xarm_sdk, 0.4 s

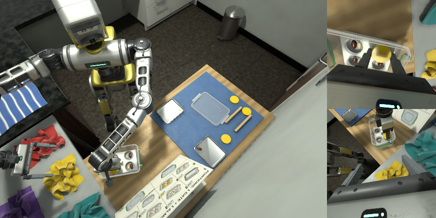R 510 -226 199, -1 71 -71, 100 1 0, 110. L 555 -5 51, 0 0 -100, 1 -100 0, 52. Base. Camera 725 230 960, -45 6 -89, 15 99 -1
right.set_servo_cartesian([510.5, -226.4, 199.1, 179.9, -45.0, 90.7])
right.set_gripper_position(850)
left.set_servo_cartesian([555.1, -5.1, 50.8, -180.0, -0.2, 0.6])
left.set_gripper_position(400)
base.move(0.0, 0.0, 0.0)

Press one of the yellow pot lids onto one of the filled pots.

right.set_servo_cartesian([510.5, -226.4, 198.9, 179.9, -45.0, 90.7])
left.set_servo_cartesian([553.3, -6.8, 42.1, -180.0, -0.2, 0.6])
left.set_gripper_position(323)
base.move(-0.1, 0.0, 0.0)
